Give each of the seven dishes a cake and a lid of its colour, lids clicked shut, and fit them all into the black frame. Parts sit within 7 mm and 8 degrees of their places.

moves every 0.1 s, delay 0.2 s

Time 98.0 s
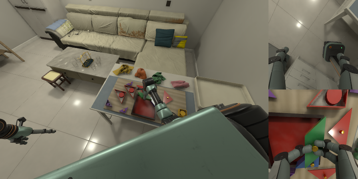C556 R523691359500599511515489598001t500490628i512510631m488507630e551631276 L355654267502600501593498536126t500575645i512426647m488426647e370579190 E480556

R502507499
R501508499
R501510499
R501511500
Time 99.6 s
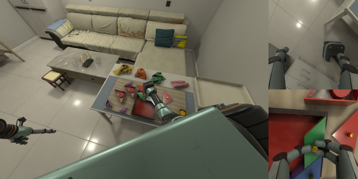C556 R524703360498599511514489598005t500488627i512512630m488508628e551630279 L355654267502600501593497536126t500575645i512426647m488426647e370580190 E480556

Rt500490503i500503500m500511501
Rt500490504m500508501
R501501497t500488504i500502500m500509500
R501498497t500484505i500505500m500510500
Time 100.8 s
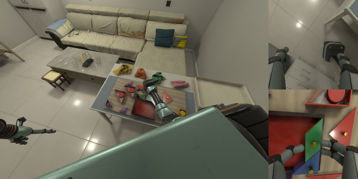C556 R524697360498599511514489598035t500472630i512524631m488524630e552631278 L355654267502600501593498536126t500575645i512426647m488426647e370579190 E480556

R510499500t500503500i500495500m500495500
R522498501499499500500t500504500i500495500
R540499501499497499500t500504500i500496500m500496500
R555499502499496499500t500504500
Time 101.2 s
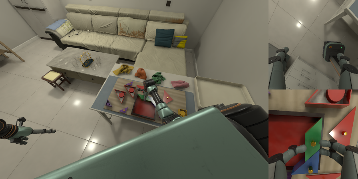C556 R526697360498599511514489598027t500476630i512520631m488521630e555630278 L355654267502600501593497536126t500575645i512426647m488426647e370579190 E480556

R563500502499495499500t500503500
R565499502498495499500t500500499
R564499502498495499500t500502498i500496499m500497499
R564500502499495499500t500501500i500499500m500499500
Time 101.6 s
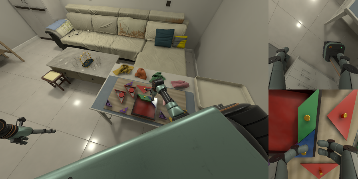C556 R548697361499600509508491599020t500480630i512518631m488518630e574627279 L355654267502600501593498536126t500575645i512426647m488426647e370579190 E480556

R563507501499495499500t500504499i500497499m500497499
R560515500499495499500t500501501i500502501m500501501
R547520501499497499500
R531519501500498499500t500499501
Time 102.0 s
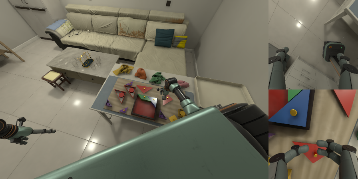C556 R574699362500600507501493600016t500482629i512515630m488516630e590620281 L355654267502600501593498536126t500575645i512426647m488426647e370579190 E480556

R515512500i500501500
R505504499
hold
hold
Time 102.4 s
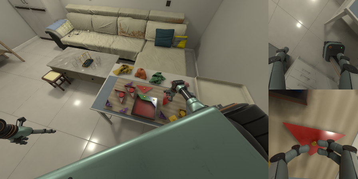C556 R585705362501600506498494600018t500482629i512517631m488517631e591619283 L355654267502600501593498536126t500575645i512426647m488426647e369579190 E480556

hold
hold
R500506499
R500512500
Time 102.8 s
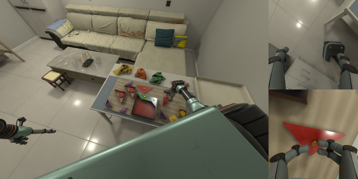C556 R585705362501600506498494600018t500482630i512517631m488517631e591619283 L355654267502600501593498536126t500575645i512426647m488426647e370579190 E480556

R500514500
R500511500t500503500i500497500m500497500
R501508499t500503499i500498499m500498499
R502505500t500503500i500497500m500497500
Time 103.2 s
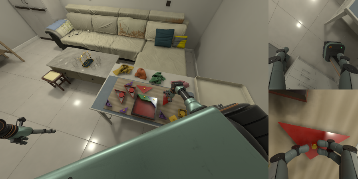C556 R585711362501600506498494600018t500482630i512517631m488517631e587620285 L355654267502600501593498536126t500575645i512426647m488426647e370579190 E480556

R502502500t500504500i500495500m500495500
hold
Rt500503500i500495500m500495500
Rt500503500i500499500m500495500
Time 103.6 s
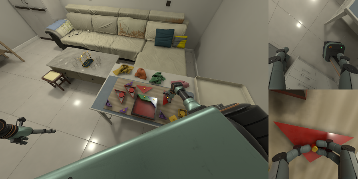C556 R585712362501600506498494600009t500487629i512513631m488512631e587620285 L355654267502600501593498536126t500575645i512426647m488426647e370579190 E480556

Rt500499500m500498500
Rt500502498i500497498m500498498
Rt500505496i500494497m500496497
hold
Rt500505497m500496498
Rt500505498i500495498m500496498
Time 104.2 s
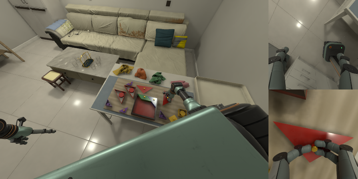C556 R585712362501600506498494600004t500488629i512510630m488509630e586620285 L355654267502600501593498536126t500575645i512426647m488426647e370579190 E480556

hold
R501497499m500496498
R501488499500499500500t500506497i500494498m500495498
R500478501500496500500i500494497
R499467502500485500500
R498460503500476500500t500507496i500493496m500494497
R498462503500479500500t500508496i500492496
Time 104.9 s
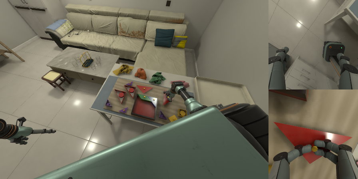C556 R585707363501600506494494600003t500489629i512510631m488509630e591619283 L355654267502600501593498536126t500575645i512426647m488426647e369579190 E480556

R498470501500487500500
R499483500m500493497
Rt500508495m500493496
hold
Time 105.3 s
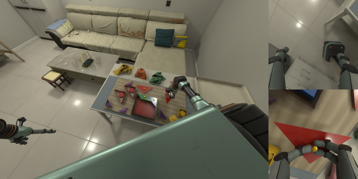C556 R584693364500600507468493595003t500489629i512510631m488508630e596615283 L355654267502600501593498536126t500575645i512426647m488426647e369579190 E480556

hold
B500500501
B500500508
B501501521
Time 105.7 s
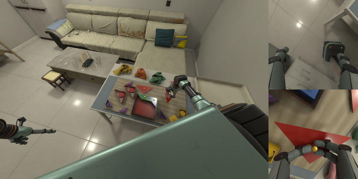C556 R584693364500600507468494595003t500489629i512510631m488508630e596615283 L355654267502600501593498536126t500575645i512426647m488426647e369579190 E480556

R500498499 B502502536
B503502550
B503502561
B503503571
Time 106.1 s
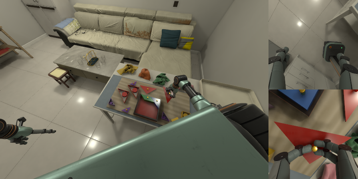C556 R584693364500600507468494595002t500489629i512510631m488508630e596615283 L355654267502600501593498536126t500575645i512426647m488426647e369579190 E480556

B503504575
B504503576
B504503574
B503503568
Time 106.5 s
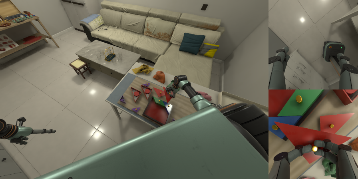C556 R584693364500600507468494595002t500489629i512510631m488508630e597615283 L355654267502600501593498536126t500575645i512426647m488426647e370579190 E480556

B503503561
B502502550
B502501537
B501501520
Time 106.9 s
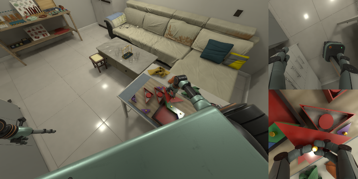C556 R584693364500600507468494595002t500489629i512509631m488508630e597615283 L355654267502600501593497536126t500575645i512426647m488426647e370579190 E480556

hold
hold
hold
hold
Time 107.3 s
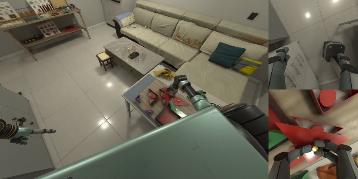C556 R584693364500600507468494595002t500489629i512509631m488508630e596615283 L355654267502600501593498536126t500575645i512426647m488426647e370579190 E480556

hold
hold
R496504501500500503500
R493511503501500507500
R489514504501499509500
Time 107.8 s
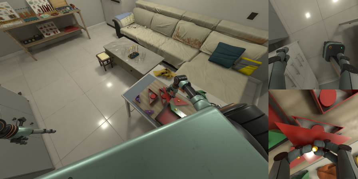C556 R584693364499600507468494595002t500489629i512509631m488508630e596615283 L355654267502600501593498536126t500575645i512426647m488426647e370579190 E480556

R488514504501499510500
R489513504501499508500
R492513503501500506500
R495510501
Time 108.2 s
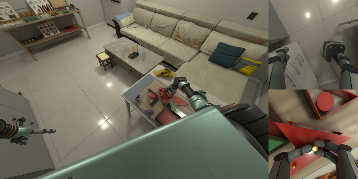C556 R579699366487599507469489594002t500489629i512509631m488508630e592617285 L355654267502600501593498536126t500575645i512426647m488426647e369579190 E480556

R499507499
R502504499
R503502499
R505501500
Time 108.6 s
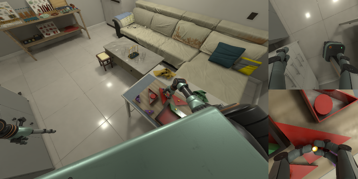C556 R577703366483598508469487594002t500489629i512509631m488508630e590618287 L355654267502600501593498536126t500575645i512426647m488426647e370579190 E480556

R506500500500500499500
R504501499500500496500
R501502499500500493500
R499503499501500494500
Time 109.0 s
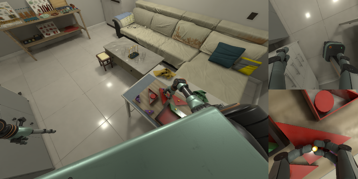C556 R579704367484598508469487594002t500489629i512510631m488508630e589618287 L355654267502600501593498536126t500575645i512426647m488426647e370579190 E480556

R500503499501500496500
R500506499
R500509499
R501512499
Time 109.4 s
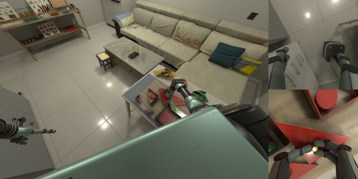C556 R579706367492599509468489594002t500490628i512509631m488508630e587619287 L355654267502600501593498536126t500575645i512426647m488426647e370579190 E480556

R501514499499500500500
R501514499
R501513499
R501505498
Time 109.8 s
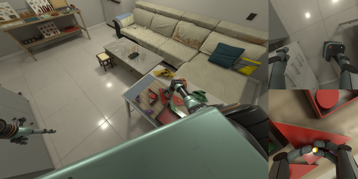C556 R579707369493599509468489594001t500489626i512509629m488507628e586619290 L355655268503600501593497536126t500575645i512426647m488426647e371580192 E480556

R502496498
R501487498
R501478497500501500500
R500466488501505500500
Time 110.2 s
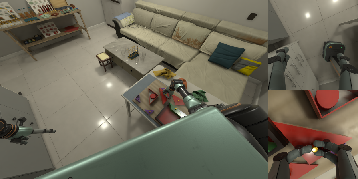C556 R579706367492599508468490594002t500489628i512509631m488508629e588619286 L355654267502600501593498536126t500575645i512426647m488426647e370580190 E480556

R499461475501512500500
R495471458500520501500
R492484445500526501500
R491494439499529501500
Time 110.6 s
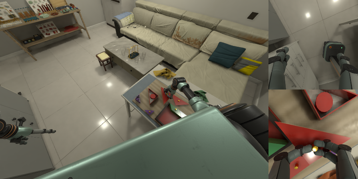C556 R579693360494599510479489597002t500490628i512509631m488508630e601614276 L355654267502600501593498536126t500575645i512426647m488426647e369579190 E480556

R491496439500530501500
R491498440500531501500
R491499444500529501500
R493500456499522501500
